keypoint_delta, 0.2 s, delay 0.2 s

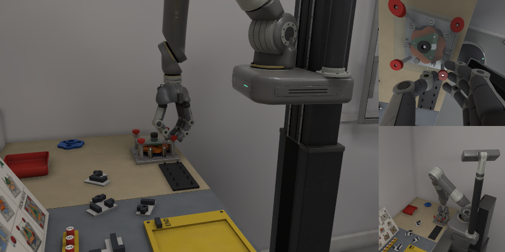R -51 371 1186, 1 100 0, 88 -1 47, 19, tips 0 -20 174, 30 14 176, 0 23 178, -30 13 176. Base. Camera 467, 0 28 96, 100 -2 0

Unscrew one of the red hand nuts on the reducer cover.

R501500501530499493470500504t500509497i500500500m500490497r500499500 B500500500
